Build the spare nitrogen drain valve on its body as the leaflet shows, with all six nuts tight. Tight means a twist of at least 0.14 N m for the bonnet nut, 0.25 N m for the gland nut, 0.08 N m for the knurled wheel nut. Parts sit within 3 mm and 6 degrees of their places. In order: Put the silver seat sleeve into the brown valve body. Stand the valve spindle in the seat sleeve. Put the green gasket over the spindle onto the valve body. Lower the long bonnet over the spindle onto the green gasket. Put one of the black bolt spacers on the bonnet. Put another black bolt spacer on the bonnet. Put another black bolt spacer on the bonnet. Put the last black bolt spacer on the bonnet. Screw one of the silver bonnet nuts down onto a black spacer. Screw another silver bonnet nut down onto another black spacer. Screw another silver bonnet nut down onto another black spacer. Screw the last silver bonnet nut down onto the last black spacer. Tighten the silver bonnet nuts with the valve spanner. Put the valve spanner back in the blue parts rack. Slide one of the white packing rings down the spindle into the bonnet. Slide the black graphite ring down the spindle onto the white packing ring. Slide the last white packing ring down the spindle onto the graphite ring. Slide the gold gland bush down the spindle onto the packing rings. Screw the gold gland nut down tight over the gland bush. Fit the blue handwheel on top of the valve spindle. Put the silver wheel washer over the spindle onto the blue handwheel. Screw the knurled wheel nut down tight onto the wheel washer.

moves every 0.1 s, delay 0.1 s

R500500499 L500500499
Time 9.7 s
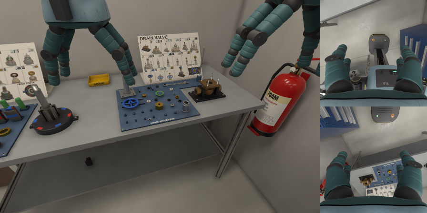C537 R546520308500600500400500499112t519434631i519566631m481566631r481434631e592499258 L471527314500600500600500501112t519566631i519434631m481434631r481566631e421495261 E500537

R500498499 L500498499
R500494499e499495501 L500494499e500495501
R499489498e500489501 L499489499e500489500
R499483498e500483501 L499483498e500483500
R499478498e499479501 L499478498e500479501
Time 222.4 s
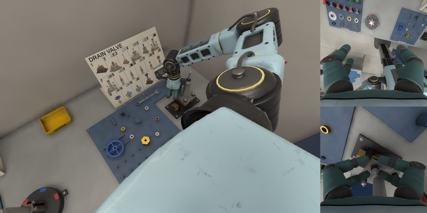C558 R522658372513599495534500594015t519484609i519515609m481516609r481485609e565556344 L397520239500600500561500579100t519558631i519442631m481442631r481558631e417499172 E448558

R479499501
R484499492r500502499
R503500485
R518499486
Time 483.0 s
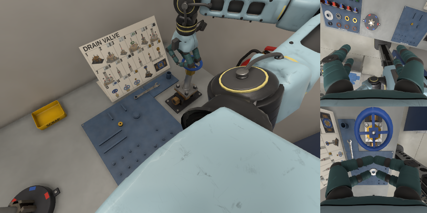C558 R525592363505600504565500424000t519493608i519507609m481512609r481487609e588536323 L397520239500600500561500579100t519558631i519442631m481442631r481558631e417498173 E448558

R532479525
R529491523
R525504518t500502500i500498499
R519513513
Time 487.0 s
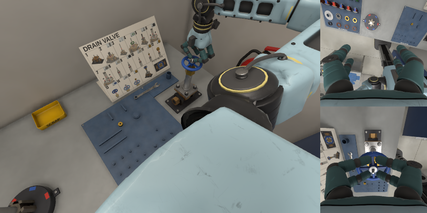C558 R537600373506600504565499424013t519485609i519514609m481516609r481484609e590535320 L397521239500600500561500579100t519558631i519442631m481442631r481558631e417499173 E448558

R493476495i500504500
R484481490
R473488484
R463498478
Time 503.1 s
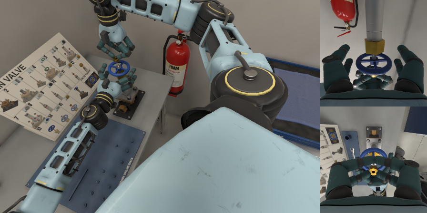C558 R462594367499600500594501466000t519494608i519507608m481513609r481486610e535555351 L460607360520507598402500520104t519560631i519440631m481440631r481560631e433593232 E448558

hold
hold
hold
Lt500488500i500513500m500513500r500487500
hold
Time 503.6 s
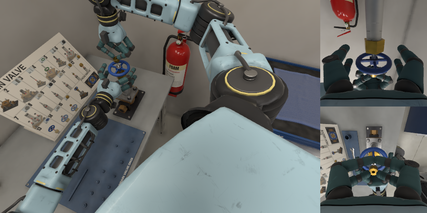C558 R462594366499600500594501466000t519494608i519507608m481513609r481486610e536555351 L460607360520507598402500520100t519558631i519441631m481441631r481558631e432593232 E448558

Lt500488500i500512500m500512500r500488500
Lt500498500i500503500m500503500r500497500
Lt500495501i500508501m500508501r500492501
Lt500493501i500512501m500514501r500486501
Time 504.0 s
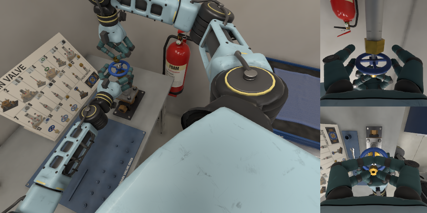C558 R462594366499600500594501466000t519494608i519507608m481513609r481486610e536555351 L460607360520507598402500520079t519548631i519452631m481451631r481549631e432593232 E448558

Lt500492501i500513501m500515501r500485501
Lt500494500i500509500
Lt500503499i500494499m500503500r500497500
Lr500496500
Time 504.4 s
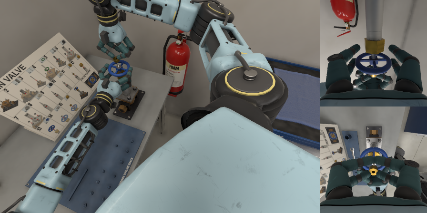C558 R462594366499600500594501466000t519494608i519507608m481513609r481486610e536555351 L460607360520507598402500520061t519540632i519463632m481452631r481549631e432593232 E448558

Lm500504499
Lm500505500r500494500
Lm500506500r500493500
Lm500507500r500492500
hold
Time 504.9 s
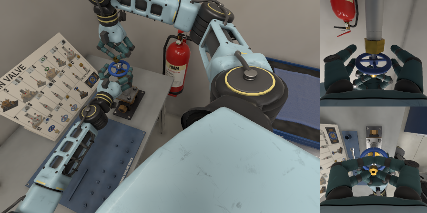C558 R462594366499600500594501466000t519494608i519507608m481513609r481486610e536555351 L460607360520507598402500520074t519545631i519455631m481452631r481549631e432593232 E448558

Lm500508500r500491500
R500502498 Lm500509500
R500506498 Lr500490500
R500509498 Lm500510501r500489500
R500509498
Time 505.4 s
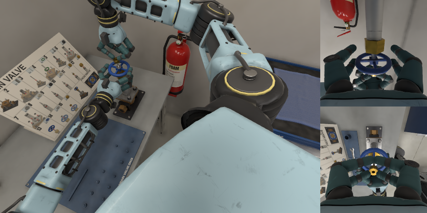C558 R462595366499600500594501466000t519494608i519507608m481513609r481486610e536556351 L460607360520507598402500520074t519545631i519455631m481452630r481549631e432593232 E448558

R501508498 Lm500511501r500488500
R501507498 L500499498r500488500
R501506499 Lm500512501r500487500
R500505499i500499499
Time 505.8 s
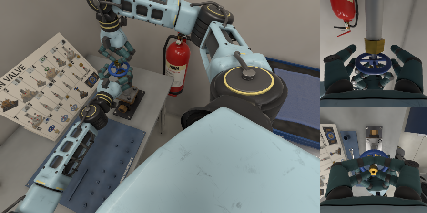C558 R462598366499600500594501467000t519494608i519507608m481513609r481486610e536557351 L460607360520507598402500520074t519545631i519455631m481452631r481548631e432593232 E448558

R500503499 Lm500513500r500486500
Lr500485500
Lm500514500
Lr500484500
Lm500514500
Lm500515500r500483500
Rt500499500i500500499m500498499r500502499 Lr500482500
R500498498t500493500i500505500m500502499r500498499 Lm500516500
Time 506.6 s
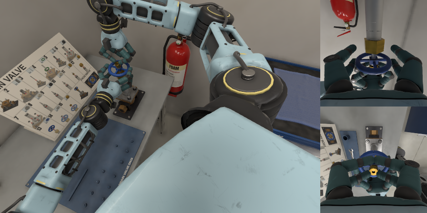C558 R462599367499600500594501467000t519494608i519508608m481513609r481486609e536557351 L460607361520507598402500520074t519545631i519455631m481453631r481548631e432593232 E448558

R501498501503500499500t500487501i500511501m500506500r500494500 Lr500481500
R502500505508500497500t500487501i500512501m500507500r500493500
R502504508510500496500 Lm500517500r500480500
R501507510
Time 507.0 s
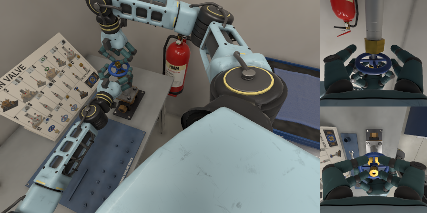C558 R462600368502600507594501467021t519481609i519518609m481519609r481480609e536557351 L460607360520507598402500520074t519545631i519455631m481452631r481548631e432593232 E448558

R498507509503500498500t500498500 Lm500518500r500479500
R494504507i500501500
R489501496 Lm500519500r500479500
R486499479 Lr500478499
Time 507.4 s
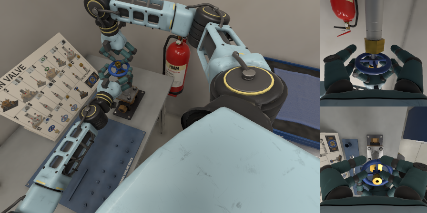C558 R460602371504600509594500467025t519479609i519520609m481521609r481479609e533557351 L460607360520507598402500520074t519545631i519455631m481452631r481548631e432593232 E448558

R495499470 Lm500520499
R510500470 Lr500477499
R520500488m500494498 Lm500519499r500476499
R523499512 Lr500476499
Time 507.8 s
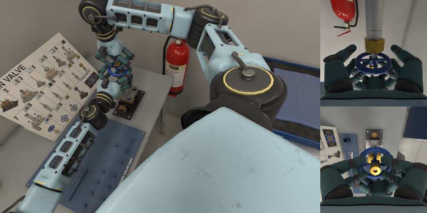C558 R462602363503599510594500467025t519479609i519520609m481522610r481479609e536558351 L460607361520507598402500520074t519545631i519455631m481453631r481547631e433593232 E448558

R511499525m500499500 Lm500520499r500476499
R492500525 Lm500521499
R480500508r500505498 Lr500477498
R477500485r500502499 Lm500521499
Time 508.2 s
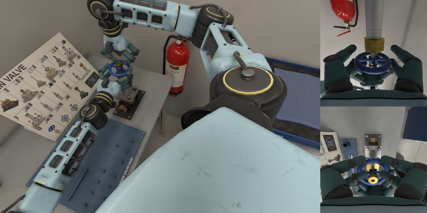C558 R461602371504600509594500467025t519479609i519520609m481521609r481479609e534558351 L459607361520507598402500520074t519545631i519455631m481453631r481546631e432593232 E448558

R490499472 Lm500521499r500476498
R509499471m500497498 Lm500521499
R520499488m500494497
R524500512 Lr500475498
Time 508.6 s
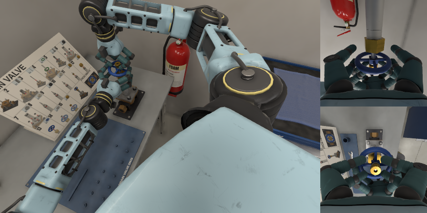C558 R462602363503599510594500467025t519479609i519520609m481521609r481479609e536558351 L460607361520507598402501520074t519545631i519455631m481454631r481547631e433593233 E448558

R511500525m500499500 Lm500521499r500475497
R492500526 Lr500475497
R480499508
R477499485
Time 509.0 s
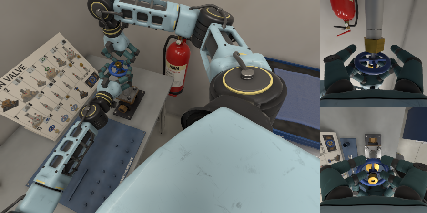C558 R461602371504600509594500467025t519479609i519520609m481521609r481479609e534558351 L459607361520507598402500520074t519545631i519455631m481454631r481546631e432593232 E448558

R490499472 Lm500521499
R508499471 Lr500474497
R520500489m500494497
R523500513
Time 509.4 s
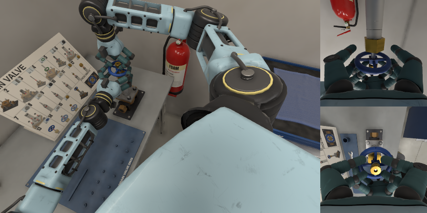C558 R462602363503599510594500467025t519479609i519520609m481521610r481479609e536558351 L460606361520507598402501520074t519545631i519455631m481455631r481546631e433593233 E448558

R511499525m500499499 Lr500474498
R493500525 Lr500474498
R480500508r500504499
R476499484r500501500
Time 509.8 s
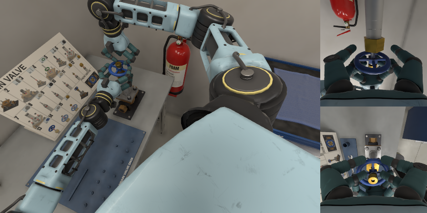C558 R461602371504600509594500466025t519479609i519520609m481520609r481479609e534558351 L459606361520507598402501520074t519545631i519455631m481455631r481546631e432593232 E448558

R489499472 Lm500520499
R508499471m500497499
R521500489m500493498 Lr500473498
R524500513m500497499 Lm500519499
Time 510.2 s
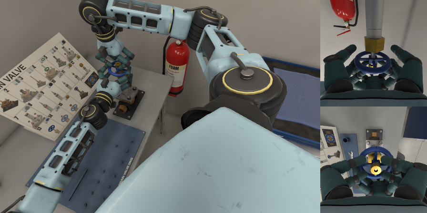C558 R462602364503599510594500467025t519479609i519520609m481522609r481479609e536558351 L460606361520507598402501520074t519545631i519455631m481456631r481545631e433593233 E448558

R511500525m500499500
R492500525 Lm500518499
R480500508r500504498
R477499485r500502499 Lm500516499
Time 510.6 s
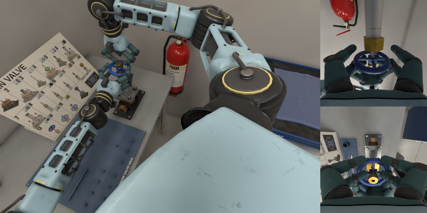C558 R461602371504600509594500466025t519479609i519520609m481521609r481479609e534558351 L459606361520507598402501520074t519545631i519455631m481457631r481544631e432593232 E448558

R490499472e494499500
R508499471 Lm500515499r500475497
R517500481m500493497 Lm500514500
R516500491m500497499 Lm500513500r500476498
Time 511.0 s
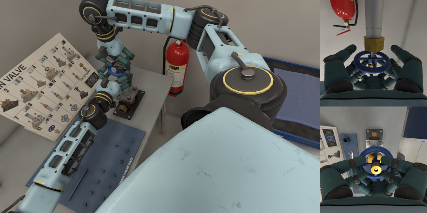C558 R462602363503599510594500467025t519479609i519520609m481522609r481479609e536558351 L460606361520506598402501520074t519545631i519455631m481459631r481544631e433593233 E448558

Lm500512500
Lm500508500
Rm500502501 Lm500505500r500478498
Lm500504500r500479498
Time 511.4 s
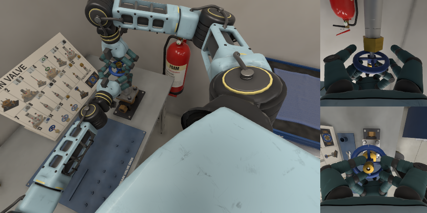C558 R464602362504599510594500467025t519479609i519520609m481519608r481479609e538558351 L460606361520507598402502520074t519545631i519455631m481462632r481543631e433593233 E448558

Rm500503501 Lm500502500
R502500499 Lm500501500r500480498
R503500500m500503501 Lm500499500r500481498
Rm500503501 Lm500498499
Rm500504502 Lm500497499r500482498
Lm500496499
Lm500495500r500483498
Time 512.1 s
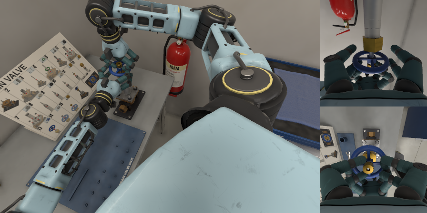C558 R464602362504599510594500466025t519479609i519520609m481520608r481479609e539558351 L459606361519507598402502519074t519545631i519455631m481461631r481542631e433593233 E448558

Rm500504502 Lm500494500r500484499
R503500502r500499500 Lm500493500r500485499
R508500514m500505503 Lm500492500r500486499
R510500526 Lm500491500r500487499
R500500529 Lm500490500
R487501521r500505499 Lr500489499
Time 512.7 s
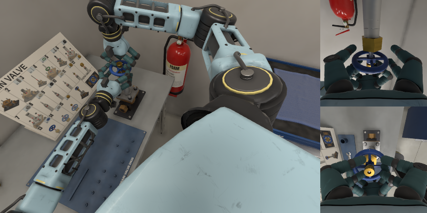C558 R466602368504599509594499466025t519479609i519520609m481521609r481475610e539557352 L460606361519507598402502519074t519545631i519455631m481459631r481540631e434593233 E448558

R479501498 Lm500490499r500490499
R482500477m500499500r500501500 Lm500488499r500491500
R501499471m500497499 Lm500487499r500491500
R517499478m500492497 Lm500486499r500492500
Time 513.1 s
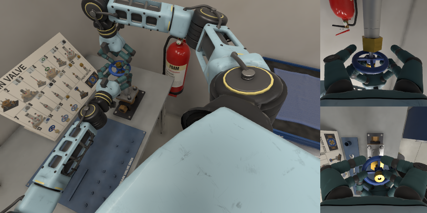C558 R460602367504599509594499467025t519479609i519520609m481528612r481479609e534558351 L459606361519507598402502519074t519545631i519455631m481460631r481541631e433593232 E448558

R525500502m500494497 Lm500485498r500492500
R520500521m500498498 Lm500484498r500493500
R502500527 Lm500485498r500494500
R486500520r500505498 Lr500494500
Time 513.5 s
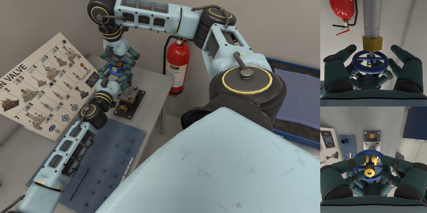C558 R466602368504599510594500467025t519479609i519520609m481520609r481475610e539558351 L460607361520507598402501520074t519545631i519455631m481449631r481543631e433593233 E448558

R477499497 Lm500497499r500493500
R481499476 Lm500507501r500492500
R500498469 Lm500510501
R516499475m500496499
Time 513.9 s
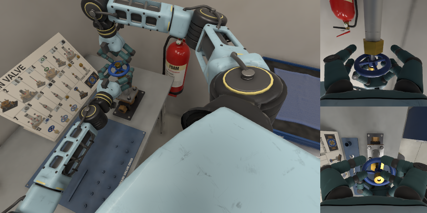C558 R459602366504600509594499467025t519479609i519520609m481526610r481479609e533558350 L459607360520507598402500520074t519545631i519455631m481446630r481546631e432593231 E448558

R523499499m500494499 Lm500507501
R519499520m500498500 Lm500507501
R502500527r500501500 Lm500508501
R486501520 Lm500509501
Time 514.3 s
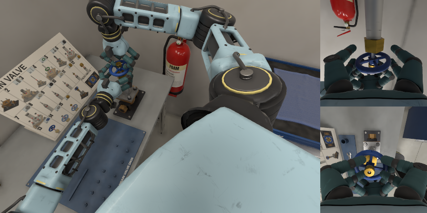C558 R465602368503599510594500467025t519479609i519520609m481520609r481475610e539558351 L460607361520507598402500520074t519545631i519455631m481449630r481544631e433593233 E448558

R477501497r500503499 Lm500510501
R480499476 Lm500510501r500493500
R499499470
R516499477 Lm500510500
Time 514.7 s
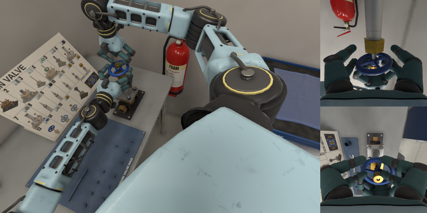C558 R459602366504600509594500467025t519479609i519520609m481525611r481479609e532559350 L459607360520507598402500520074t519545631i519455631m481453631r481546631e432593232 E448558

R524500501m500496498
R520500521m500499499 Lm500510500
R501500527r500501500 Lm500511500r500492500
R486501521 Lm500512500
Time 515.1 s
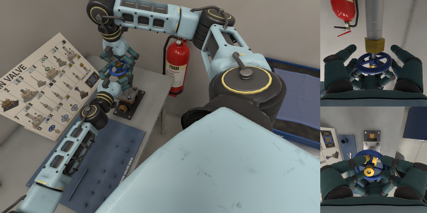C558 R465602368503599510594500467025t519479609i519520609m481521609r481475610e538558351 L460607361520507598402499520074t519545631i519455631m481452631r481544631e433593233 E448558

R477500497r500504499 Lr500493500
R481499476r500501499 Lm500512500
R500499471
R516499477 Lm500512501
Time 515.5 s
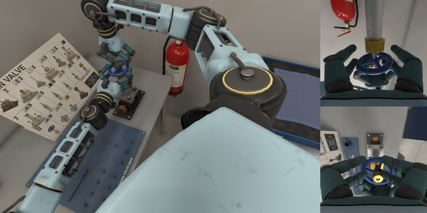C558 R459602366504600509594500467025t519479609i519520609m481525611r481479609e532559350 L459607360520507598402499520074t519545631i519455631m481454631r481546631e432593232 E448558

R524500501m500497499
R519500521
R501500527r500502500
R486501522r500506499 Lm500514500
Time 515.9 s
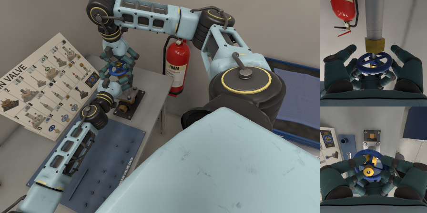C558 R465602368504599510594500467025t519479609i519520609m481521609r481474610e538558351 L460607361520507598402499520074t519545631i519455631m481452631r481544631e433593233 E448558

R478500497
R481499477
R499499471r500500499 Lm500513500
R516499478
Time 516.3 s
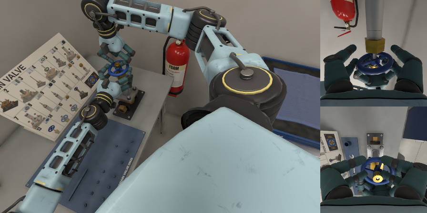C558 R459602367504599509594500467025t519479609i519520609m481525611r481480609e532559351 L459607360520507598402499520074t519545631i519455631m481455631r481546631e432593232 E448558

R524500501 Lm500513500
R520500521
R501500528r500502500
R487500524e481497501
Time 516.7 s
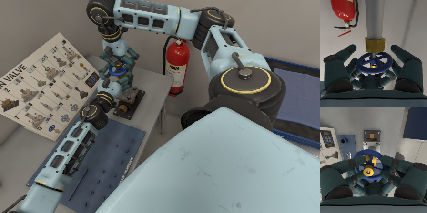C558 R465602368503599510594500467025t519479609i519520609m481521609r481474610e538559351 L460607361520507598402499521074t519545631i519455631m481453631r481544631e433593233 E448558

R483500511r500505499
R488499503r500502500 Lm500514500
Lr500492501
Lm500514500
